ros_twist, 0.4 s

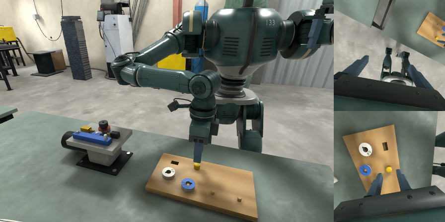R 440 -181 73, 0 0 -100, -98 18 0, 38. L 310 168 361, 0 0 -100, 0 -100 0, 110. Base. Camera 869 -229 420, -89 -9 -44, -10 100 0

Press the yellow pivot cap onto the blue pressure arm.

right_twist: {linear: {x: -0.001, y: 0.001, z: -0.010}, angular: {x: 0.00, y: 0.00, z: 0.00}}
right_gripper: {position: 0.035}
left_twist: {linear: {x: 0.000, y: 0.000, z: 0.000}, angular: {x: 0.00, y: 0.00, z: 0.00}}
left_gripper: {position: 0.110}
cmd_vel: {linear: {x: 0.000, y: 0.000}, angular: {z: 0.000}}
